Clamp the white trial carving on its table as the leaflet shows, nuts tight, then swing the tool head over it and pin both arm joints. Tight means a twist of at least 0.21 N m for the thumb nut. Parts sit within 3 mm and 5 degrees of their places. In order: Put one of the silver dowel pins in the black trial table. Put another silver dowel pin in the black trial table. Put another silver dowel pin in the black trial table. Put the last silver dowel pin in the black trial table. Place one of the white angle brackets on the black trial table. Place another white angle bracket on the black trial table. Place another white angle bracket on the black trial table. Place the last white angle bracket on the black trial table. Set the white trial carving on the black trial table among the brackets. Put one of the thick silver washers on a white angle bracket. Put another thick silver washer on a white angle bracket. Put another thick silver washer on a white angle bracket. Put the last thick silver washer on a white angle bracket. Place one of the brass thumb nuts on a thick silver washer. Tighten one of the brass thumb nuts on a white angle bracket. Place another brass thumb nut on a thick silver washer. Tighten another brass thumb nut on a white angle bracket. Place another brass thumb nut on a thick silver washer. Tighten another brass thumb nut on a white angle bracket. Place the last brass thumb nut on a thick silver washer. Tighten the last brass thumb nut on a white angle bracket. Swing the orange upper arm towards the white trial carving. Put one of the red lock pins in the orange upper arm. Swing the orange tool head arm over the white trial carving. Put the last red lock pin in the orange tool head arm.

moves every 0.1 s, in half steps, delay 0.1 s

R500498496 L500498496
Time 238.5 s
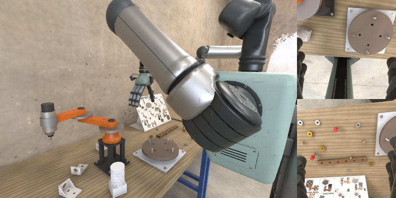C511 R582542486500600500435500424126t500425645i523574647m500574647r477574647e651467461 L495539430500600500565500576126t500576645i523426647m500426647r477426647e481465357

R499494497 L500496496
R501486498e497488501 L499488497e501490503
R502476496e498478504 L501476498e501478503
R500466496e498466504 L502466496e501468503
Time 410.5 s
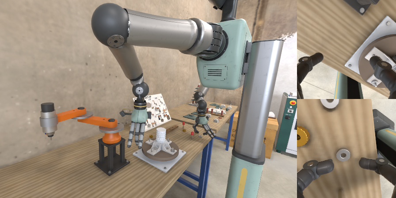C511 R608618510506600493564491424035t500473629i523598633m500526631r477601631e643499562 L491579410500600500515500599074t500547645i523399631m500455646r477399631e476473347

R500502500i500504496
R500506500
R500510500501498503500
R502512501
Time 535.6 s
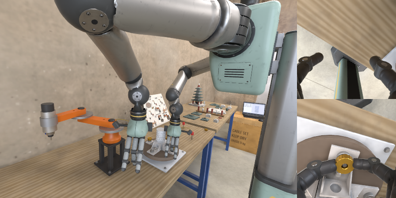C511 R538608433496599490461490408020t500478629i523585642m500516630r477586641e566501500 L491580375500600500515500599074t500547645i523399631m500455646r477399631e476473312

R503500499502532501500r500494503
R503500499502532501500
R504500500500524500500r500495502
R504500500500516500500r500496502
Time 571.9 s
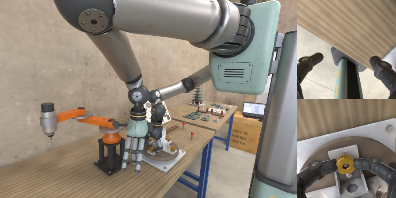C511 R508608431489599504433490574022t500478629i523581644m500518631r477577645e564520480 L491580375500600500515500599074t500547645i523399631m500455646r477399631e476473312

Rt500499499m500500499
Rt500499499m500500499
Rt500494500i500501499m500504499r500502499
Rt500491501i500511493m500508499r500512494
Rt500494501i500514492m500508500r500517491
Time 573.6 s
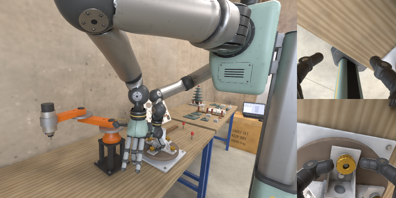C511 R508608431489599499406490532036t500473629i523602630m500526630r477602629e564516485 L492580375500600500515500599074t500547645i523399631m500455646r477399631e476473312

R503498499498472499500
R503498499500482500500
hold
hold
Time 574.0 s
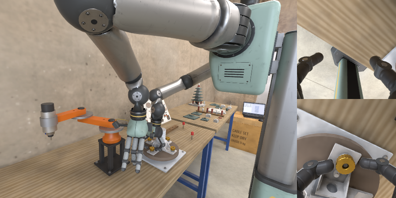C511 R508608431490599496401490514036t500473629i523602629m500526630r477602629e564515485 L491580375500600500515500599074t500547645i523399631m500455646r477399631e476473312

Rt500501500m500498500
Rt500505500m500495500
Rt500508500m500492500
Rt500511500m500489500
Rt500502500m500499500
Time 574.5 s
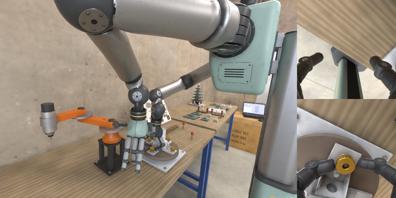C511 R508608431490599496401490514024t500478629i523602629m500519631r477602629e564515485 L491580375500600500515500599074t500547645i523399631m500455646r477399631e476473312

Rt500500498i500498502m500496497r500498502
Rt500505495i500494505m500487491r500495504
Rt500512492m500479486r500494505
Ri500494505m500480488r500494505
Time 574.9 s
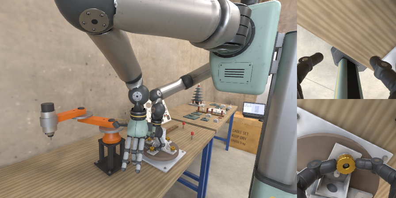C511 R508608431490599496401490514021t500478628i523598633m500517629r477599632e564515485 L491580375500600500515500599074t500547645i523399631m500455646r477399631e476473312

R503496499499506502500t500515493i500494505m500478488r500494505
R503496499499516502500i500494505r500493505
R502496501500524500500i500493505r500493505e497500496
R502496501500528500500r500493504
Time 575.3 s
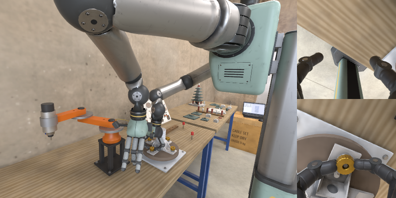C511 R508608431489599497403490522021t500479628i523593637m500517629r477592637e564516485 L492580375500600500515500599074t500547645i523399631m500455646r477399631e476473312

R502498501500524500500t500515492r500493504
R502498501500516500500i500498501r500493504
R502498501500512500500i500497501r500493504
R502498501500512500500
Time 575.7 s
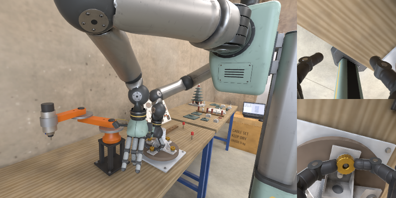C511 R508608431489599498407490535021t500479628i523588640m500517630r477584642e564517485 L491580375500600500515500599074t500547645i523399631m500455646r477399631e476473312

R502498501500498500500i500496502r500495502
Ri500494503
hold
R503498499
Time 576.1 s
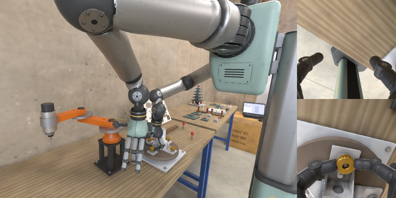C511 R508608431489599498407490535020t500479628i523582643m500517630r477578645e564517485 L491580375500600500515500599074t500547645i523399631m500455646r477399631e476473312

Ri500496502r500499500
R503498499500502500500
R503498499500510500500
R502498501500516500500
R502498501500520500500
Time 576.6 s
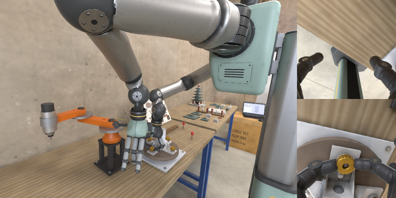C511 R508608431488599499409490541021t500479628i523578645m500517630r477577645e564518484 L491580375500600500515500599074t500547645i523399631m500455646r477399631e476473312

R502498501500522500500
R502498501500522500500
R502498501500520500500
hold
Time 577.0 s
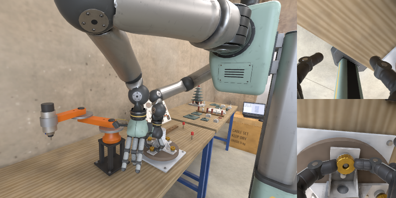C511 R508608431488599501416490553021t500479628i523578645m500517630r477577645e565519483 L492580375500600500515500599074t500547645i523399631m500455646r477399631e476473312

hold
Rt500514493 L502496501i500498498m500501500r500498498
Rt500507497m500489495 L504484502500498500500t500499500i500497497r500497497
Rt500499500m500499500 L503468504500492500500
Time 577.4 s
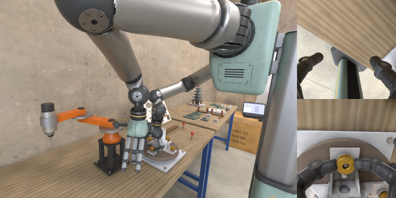C511 R508608431488599501416490554021t500479628i523578645m500517630r477577645e565519483 L491579375500600500515500599074t500547645i523400631m500455646r477400631e476472312

Rm500500501 L496458507500478500500
Rm500501500 L489452512500464500500
Rt500500499 L480454519500454500500
R503500499500502500500t500499499i500503499m500502499r500503499 L475458525500450500500
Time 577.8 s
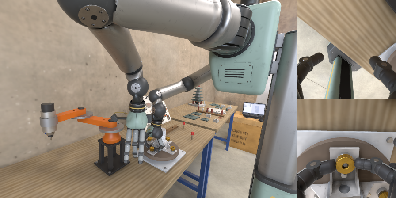C511 R508608431489599501417490554025t500477629i523578645m500519631r477577645e565519483 L489570377500600501495499600073t500546645i523400631m500456646r477400631e477470311

Rt500495500i500506497m500506499r500506497 L470466529498448499500
R502498501500498500500t500492500i500514492m500510499r500513493 L468472533498448499500
R502496501500486500500t500492501i500517489m500508500r500514492 L466476536499448502500e482480533
R503494499500474500500t500496501i500516489m500504501r500517489 L463478539499448502500
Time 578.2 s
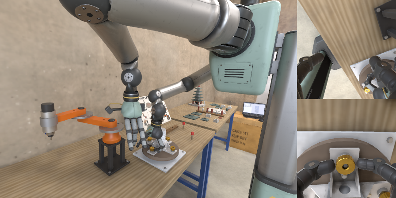C511 R508608431489599501415490551038t500471628i523590639m500527630r477588639e565518483 L481563384500600500452500588073t500546645i523400631m500456646r477400631e473466317

R503492499499466502500t500500501i500512491r500513491 L463478539500448500500
R504488500500462500500r500509493 L461478538500446500500
R504482502500462500500r500505496 L462478536500446500500
R503478499500464500500t500501500i500502498 L462478536500448500500e488478534
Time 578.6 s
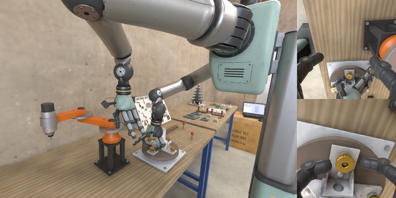C511 R508605431489599498404490527040t500470629i523601631m500528631r477601630e564516485 L472558393500600500421500562073t500546645i523400631m500456646r477400631e470464324

R503472499500478500500r500502499e487476511 L464476537499448502500e487468541
R504462500e483464511 L463474539501448503500e489472540
R505442503e477444517 L463476539502448501500e491472541
R508424507e474424522 L464476537500446500500e493472542
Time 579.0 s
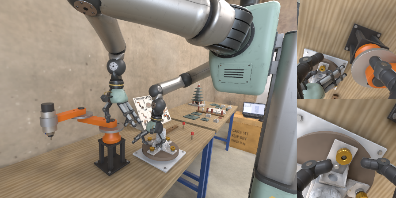C511 R508599431489599497402490517039t500471629i523602629m500528631r477603629e561508489 L465554400500600500405500531073t500546645i523400631m500456646r477400631e469457333

R516412516e476406530 L465476535499448502500e493482542
R524406527499502497500e483390539 L465478535499448502500e493488542
R537414541500504496500e498386545 L465480538500448500500e495480545
R548426554e515392552 L463478539500448500500e496478548
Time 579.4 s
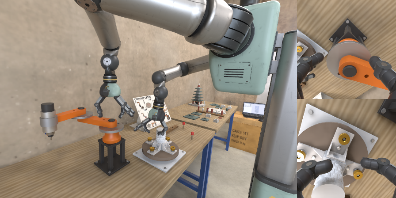C511 R512580435489599497402490518039t500471629i523602629m500528631r477603629e558485497 L456550408500600499400500492073t500546645i523400631m500456646r477400631e467453341

R558446569500504496500e537422561 L462478541499446502500e495488550
R565468577500504496500e556462568 L463482539501446503500e495496545
R567484581500504496500e569486570 L464484537502448501500
R569494582500504496500e573490566 L462486536500448500500
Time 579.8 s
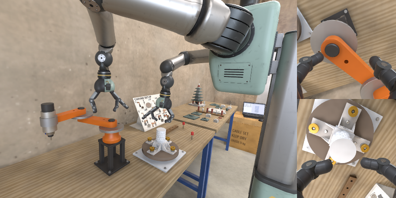C511 R524570450491600498402492521039t500471629i523602629m500528631r477603629e570474512 L447546417500600499412500453073t500546645i523400631m500456646r477400631e467451351

R568500579502504496500e576492560 L466494534500448500500e501494553
R569504577502504496500e579496555 L465500531499448502500e501494551
R568506579e586498552 L466506529501448503500e500506550
R567510578502504496500e589502547 L474522527502448501500
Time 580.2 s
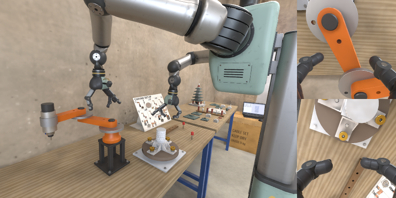C511 R541571469494600498403494524039t500471629i523602629m500528631r477603629e587473524 L438546425500600499441500419073t500546645i523400631m500456646r477400631e467451361

R568514579500504496500e592502540 L479540521500450500500
R568518576500504496500e592502532 L488556514499458502500
R568518579e597504526 L494562506501474503500
R571518578501504498500e602502522 L503558499
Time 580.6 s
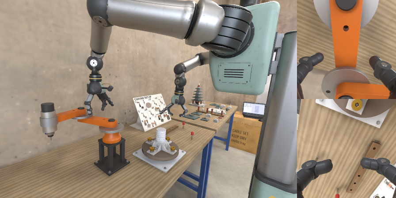C511 R553574484496600499404497526039t500471629i523602629m500528631r477603629e609473531 L434555429501600499467499406072t500546645i523400631m500456646r477400631e466458367

R571514578502504496500e595500514 L505544496
R567508578502504496500e595498509 L504528497e499526513
R564508574501504498500e590500502 L501514498e499520506
R559506567501504498500e582504497 L502506496500500500500
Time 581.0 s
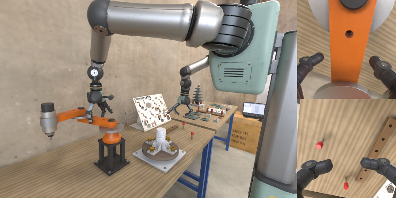C511 R570578504498600499404498529039t500471629i523602629m500528631r477603629e631473533 L434565428500600499468499405072t500546645i523400631m500456646r477400631e465463367

R550504555502504496500 L503496499
R541504546
R528502532501502498500
R519500520501502498500
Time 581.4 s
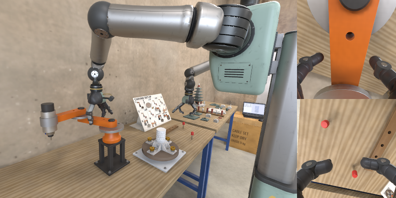C511 R579579514499600500405499531039t500471629i523602629m500528631r477603629e643474532 L435564429500600499468499405072t500546645i523400631m500456646r477400631e465463367

R510500508
hold
hold
hold
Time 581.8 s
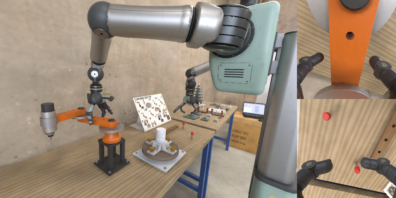C511 R580579515500600500405500532039t500471629i523602629m500528631r477603629e644474532 L434564429500600499468499405072t500546645i523400631m500456646r477400631e465463367

R501498498
hold
R499498497 L500498496
hold
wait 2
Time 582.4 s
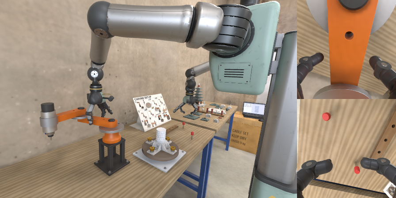C511 R580579515500600500405500532039t500471629i523602629m500528631r477603629e643474532 L434564428500600499468499405072t500546645i523400631m500456646r477400631e465463367

Lt500497500i500498498m500504500r500498498
Lt500495500m500505500
Lm500505500
Lt500495500m500505500r500497497
Lt500495500m500505500
Lt500495500m500505500
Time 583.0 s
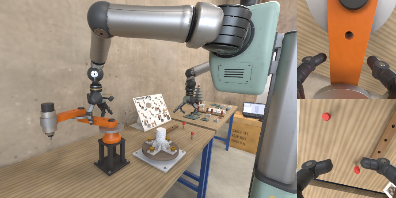C511 R580579515500600500405500532039t500471629i523602629m500528631r477603629e643474532 L434564428500600499468499405062t500541645i523400632m500462646r477401632e465463367

Lt500495500m500505500
Lt500495500m500505500
Lt500495500m500505500
Lt500495500m500505500
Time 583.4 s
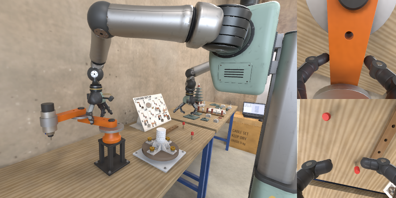C511 R580579515500600500405500532039t500471629i523602629m500528631r477603629e643474532 L434564428500600499468499405050t500536645i523400632m500468646r477401632e465463367

Lt500495500m500501500
Lt500495500m500499500
Lt500498500m500504500
Lt500494499i500499499m500512498r500499499
Lt500490497i500503502m500520495r500502502
Lt500488497i500506504m500521494r500505504
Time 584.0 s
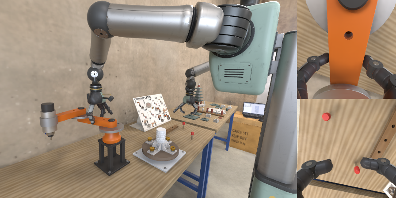C511 R580579515500600500405500532039t500471629i523602629m500528631r477603629e643474532 L434564428500600499468499405045t500532645i523401632m500469647r477401633e465463367

L503498499500504500500t500486497i500506505m500522494r500506505
R501498498 L504498505500510500500i500504503m500521494r500506504
L508498511500518500500r500505504
L512498520500528500500i500502501
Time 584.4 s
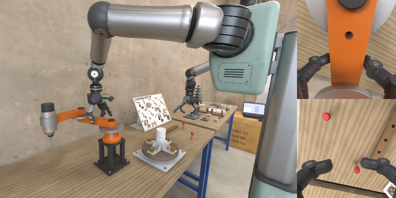C511 R580579515500600500405500532039t500471629i523602629m500528631r477603629e643474532 L435564429500600499462499408044t500532645i523410639m500471646r477410640e466463368

L517498528500538500500
L523498533501546498500
L529498534503552499500i500503502
L532498534502556501500i500504503m500519495r500501500
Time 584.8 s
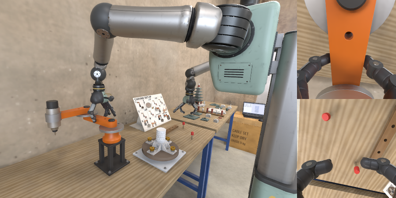C511 R580579515500600500405500532039t500471629i523602629m500528631r477603629e643474532 L438564434500600499439499421044t500532645i523411640m500471646r477411640e467462373

L535498528500558500500
L537498525500556500500i500501500r500502501
L539498521500556500500i500498498r500505503e508482523
L543498517501556498500
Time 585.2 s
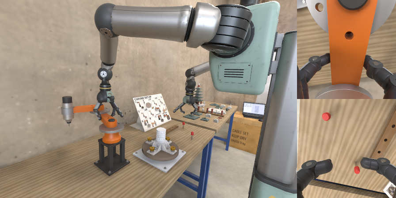C511 R580579515500600500405500532039t500471629i523602629m500528631r477603629e643474532 L445564441499600499412499453044t500532645i523415643m500471646r477412640e468459378

L546500512501554498500
L546500507500554500500
L546500503500554500500
L547500498501554498500e500498500
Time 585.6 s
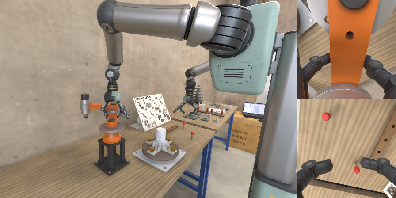C511 R580579515500600500405500532039t500471629i523602629m500528631r477603629e643474532 L454564443499600499400499493044t500533645i523417643m500471646r477416643e469456379

L545500493501552498500e498502495
L540500490500550500500e498500495
L535500487500546500500
L530498487501538498500
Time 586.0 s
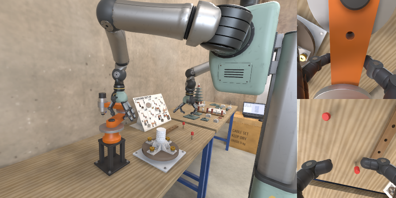C511 R580579515500600500405500532039t500471629i523602629m500528631r477603629e643474532 L462564442499600500405499531044t500533645i523417643m500471646r477417643e468455377

L526498487499532497500
L520500488500526500500
L516500491500520500500
L513498493500514500500
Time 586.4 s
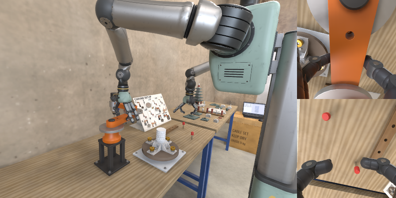C511 R580579515500600500405500532039t500471629i523602629m500528631r477603629e643474532 L467564440499600500415499552044t500533645i523417643m500471646r477417643e468453376

hold
L504500497500502500500
hold
hold
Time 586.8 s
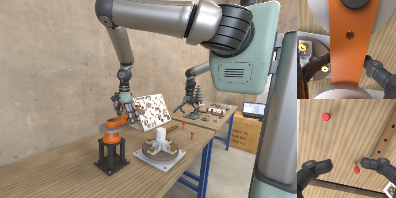C511 R580579515500600500405500532039t500471629i523602629m500528631r477603629e643474532 L468564439499600500418499557044t500532645i523417643m500471646r477417643e468453375

L500500500501496498500
L499500502501494498500
L499500502500494500500
L499500502
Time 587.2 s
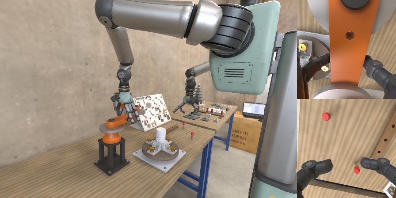C511 R580579515500600500405500532039t500471629i523602629m500528631r477603629e643474532 L468564439500600500417500555044t500532645i523417643m500471646r477417643e468453376

hold
hold
hold
L501498498500500500500
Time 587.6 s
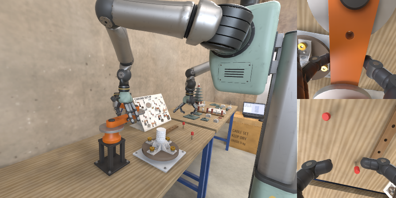C511 R580579515500600500405500532039t500471629i523602629m500528631r477603629e643474532 L468564439499600500417500555044t500532645i523417643m500471646r477417643e468453376

hold
hold
hold
L501498498500500500500
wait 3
Lt500490498i500496498m500514497
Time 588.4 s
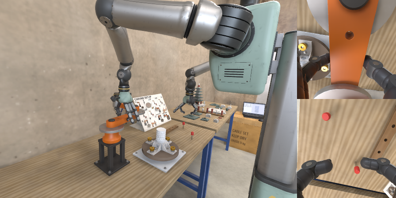C511 R580579515500600500405500532039t500471629i523602629m500528631r477603629e643474532 L468564439500600499417500556044t500532645i523417643m500471647r477417643e468453376

Lt500497499i500499499m500504499
Lt500501500i500501500m500499500
Li500501501
Lt500501500i500503502
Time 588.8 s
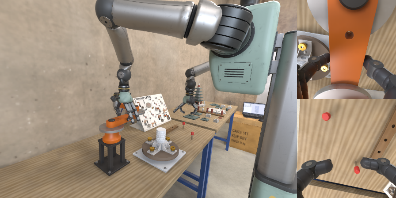C511 R580579515500600500405500532039t500471629i523602629m500528631r477603629e643474532 L468564439500600499417500556047t500534645i523416643m500469647r477417643e468453376

Lt500501500m500499500
Lt500504500i500497498m500497500r500497498
Lt500508500i500490494m500492500r500491494
Lt500510500i500485490m500490500r500488492
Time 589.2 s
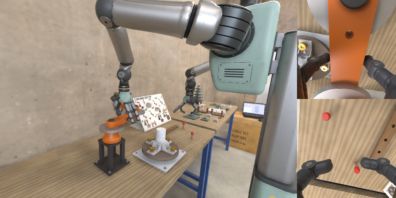C511 R580579515500600500405500532039t500471629i523602629m500528631r477603629e643474532 L468564439500600499417500556053t500536645i523415642m500466647r477414641e468453376

Lt500510500i500490493m500490500r500488491
Lt500506500i500492494r500489492
Li500494495r500492494
Li500493494r500495496
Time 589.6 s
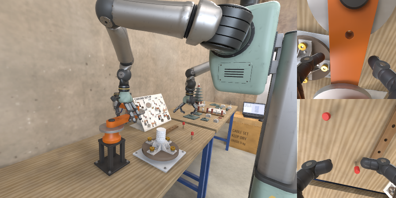C511 R580579515500600500405500532039t500471629i523602629m500528631r477603629e643474532 L468564439500600499417500556071t500545645i523402633m500457647r477399631e468453376

Lr500498498
L502496496i500496497
L501484498500496500500r500497497
L501468498
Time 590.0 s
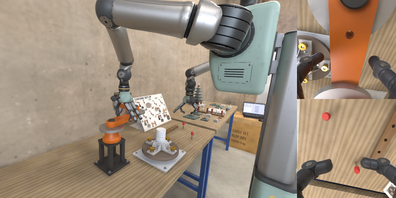C511 R580579515500600500405500532039t500471629i523602629m500528631r477603629e643474532 L468563439500600499416500555071t500545645i523397629m500456647r477400632e469453376

L505450498502498501500
L519442495502498501500
L549450495502496501500i500498498
L577468492501494503500
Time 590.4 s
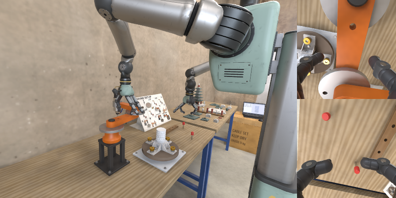C511 R580579515500600500405500532039t500471629i523602629m500528631r477603629e643474532 L473552439499600501415499553071t500545645i523399631m500456647r477400631e469447372

L596484491501492503500e507486513
L603496491501492503500
L602508493
L601516494500496500500
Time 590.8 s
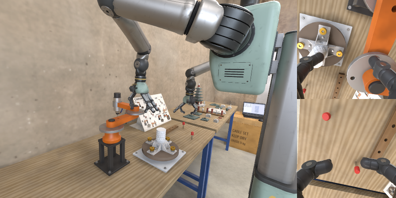C511 R580579515500600500405500532039t500471629i523602629m500528631r477603629e643474532 L494551438496600501413496549071t500545645i523399631m500456647r477400631e471445376

L600526493498496499500
L598534492496500498500
L597540494496502498500e521524573
L594542499496502498500
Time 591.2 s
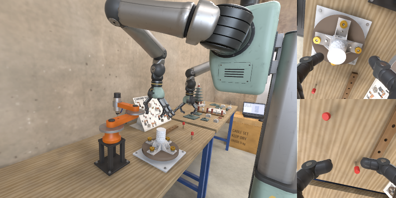C511 R580579515500600500405500532039t500471629i523602629m500528631r477603629e643473532 L515558437497600499412498548071t500545645i523399631m500456647r477400631e474450390

L591548500496504498500
L589554501497504496500
L588554503499504497500
L587554504499502497500
